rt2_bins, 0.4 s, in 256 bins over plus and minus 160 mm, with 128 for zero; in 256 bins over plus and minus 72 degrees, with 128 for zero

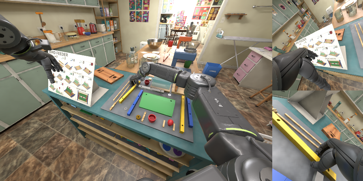R 669 -188 22, 0 0 -100, 69 73 0, 15, tips 13 21 105, 18 51 105, 3 46 106, -10 47 102, -23 44 92. L 558 185 257, 0 0 -100, -100 0 0, 81, tips 13 10 103, 18 -89 104, 3 -90 105, -11 -90 102, -24 -88 86. Base. Head -18 40. Camera 135 -27 452, 73 -24 -64, -32 -95 0

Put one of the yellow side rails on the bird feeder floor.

0 128 128 133 128 128 128 255 131 156 115 127 113 122 129 122 124 129 124 127 128 128 128 128 128 128 128 128 128 0 128 128 128 128 128 128 128 128 128 128 128 128 128 128 128 128 128 128 128 128
